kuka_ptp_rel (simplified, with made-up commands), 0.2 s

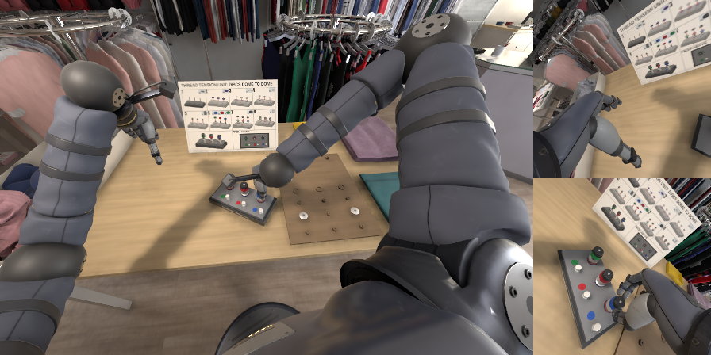R joints -56 141 39 136 49 -66 121, 444 -190 86, 0 0 -100, 97 -25 0, 27, tips 15 27 124, 23 69 125, 7 69 124, -10 40 66, -21 39 59. L joints 67 6 -38 92 24 -111 41, 609 47 238, 0 0 -100, -100 0 0, 96, tips 15 12 123, 21 -106 124, 4 -106 125, -13 -107 122, -28 -104 102. Torso joints 655. Base. Camera 120 -37 545, 59 -32 -74, -47 -88 0

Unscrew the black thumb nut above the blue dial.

R: PTP_REL {A1 0.04, A2 -0.01, A3 0.02, A4 0.11, A5 -0.02, A6 -0.08, A7 0.07}
R: GRIP(27.6)
R: SET_index({index_x -0.2, index_y -4.3, index_z 0.8})
R: SET_middle({middle_x -0.3, middle_y -4.5, middle_z 0.7})
L: PTP_REL {A1 -0.01, A2 0.02, A3 0.02, A4 0.15, A5 0.01, A6 -0.09, A7 0.03}
